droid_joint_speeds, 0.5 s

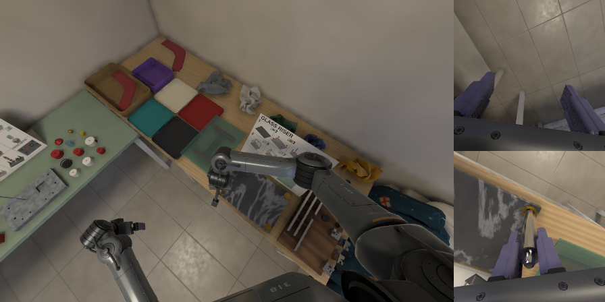R joints 43 15 -78 81 -78 -44 166, 369 -35 152, 0 0 -100, 34 94 0, 24. L joints -14 -5 24 108 16 -93 -41, 304 396 163, 0 0 -100, 0 100 0, 94. Torso joints 638. Base. Head -17 68. Camera 215 -17 986, 36 -11 -92, -30 -96 0

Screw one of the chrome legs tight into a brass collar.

[-0.01, -0.01, 0.01, 0.00, 0.00, -0.01, 0.05, 0.59, 0.00, 0.00, 0.00, 0.00, 0.00, 0.00, 0.00, 0.00, 0.000, 0.000, 0.000, 0.000, 0.00, 0.00]
